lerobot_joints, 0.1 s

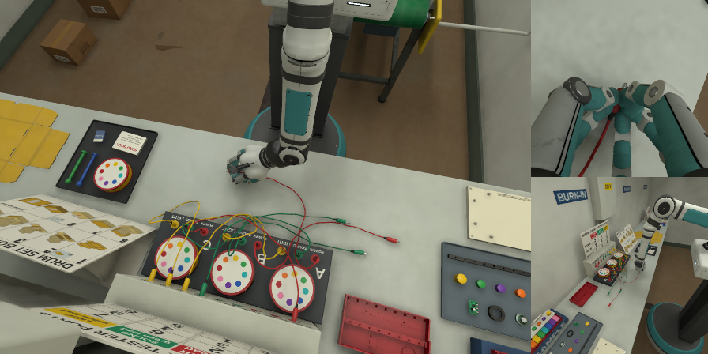R joints -7 68 105 98 -44 98, 499 -104 43, 8 -70 -71, -97 11 -22, 8, tips 0 -12 143, 9 -4 143, 5 8 143, -5 14 144, -12 -7 144. Torso joints 850. Base. Camera 808 116 819, -37 -15 -92, -24 97 -6
{"j1.pos": -7.1, "j2.pos": 68.0, "j3.pos": 105.0, "j4.pos": 98.0, "j5.pos": -44.5, "j6.pos": 97.6, "grip.pos": 5, "thumb_x.pos": 0.0, "thumb_y.pos": -12.1, "thumb_z.pos": 143.4, "index_x.pos": 9.2, "index_y.pos": -3.8, "index_z.pos": 142.7, "middle_x.pos": 5.4, "middle_y.pos": 7.6, "middle_z.pos": 142.8, "ring_x.pos": -5.3, "ring_y.pos": 13.5, "ring_z.pos": 144.3, "little_x.pos": -11.8, "little_y.pos": -7.5, "little_z.pos": 144.1, "t1.pos": 849.8, "forward.pos": 0.0, "left.pos": 0.0, "turn_left.pos": 0.0}

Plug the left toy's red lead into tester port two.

{"j1.pos": -7.0, "j2.pos": 67.3, "j3.pos": 105.4, "j4.pos": 98.4, "j5.pos": -44.6, "j6.pos": 97.0, "grip.pos": 0, "thumb_x.pos": 0.0, "thumb_y.pos": -8.6, "thumb_z.pos": 141.3, "index_x.pos": 3.4, "index_y.pos": -1.4, "index_z.pos": 139.1, "middle_x.pos": 2.2, "middle_y.pos": 2.8, "middle_z.pos": 139.0, "ring_x.pos": -2.1, "ring_y.pos": 3.0, "ring_z.pos": 138.5, "little_x.pos": -3.5, "little_y.pos": -0.9, "little_z.pos": 138.5, "t1.pos": 849.8, "forward.pos": 0.1, "left.pos": 0.0, "turn_left.pos": 0.0}
